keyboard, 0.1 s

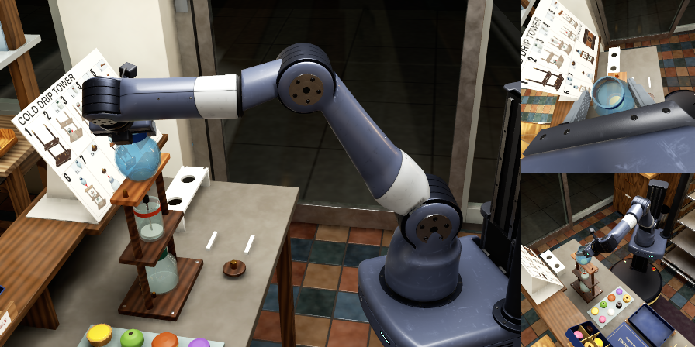R -298 609 1157, -2 67 74, 100 0 2, 70. Base. Camera 1031, -3 53 85, 100 7 0

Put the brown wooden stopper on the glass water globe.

> r4 s5
